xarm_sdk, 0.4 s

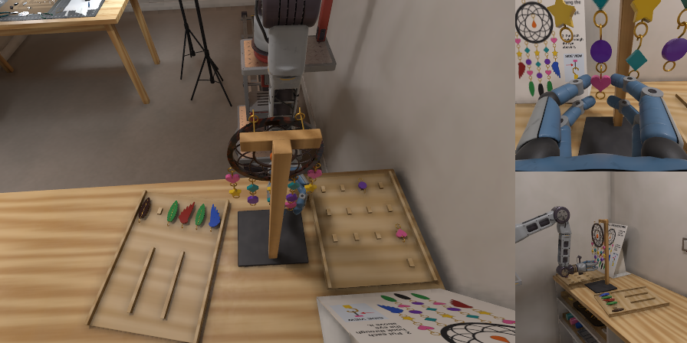R 866 -21 966, 100 0 0, 0 -100 1, 25, tips 18 -20 147, 18 21 147, -18 17 145, -18 -17 145. Base. Camera 1146 -105 1551, -56 1 -83, 6 100 -2
arm.set_servo_cartesian([865.8, -20.9, 966.3, 57.5, -89.6, 122.5])
arm.set_gripper_position(170)
arm.move_thumb(18.4, -20.4, 146.6)
arm.move_index(18.4, 20.7, 146.6)
arm.move_middle(-18.4, 16.6, 145.2)
arm.move_ring(-18.4, -17.2, 145.2)
base.move(0.0, 0.0, 0.0)

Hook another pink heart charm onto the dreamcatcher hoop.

arm.set_servo_cartesian([866.9, -20.5, 963.3, 62.5, -89.6, 117.5])
arm.set_gripper_position(72)
arm.move_thumb(18.4, -18.4, 145.6)
arm.move_index(18.4, 17.0, 145.6)
arm.move_middle(-18.4, 17.9, 145.7)
arm.move_ring(-18.4, -18.5, 145.7)
base.move(-0.1, 0.0, 0.0)
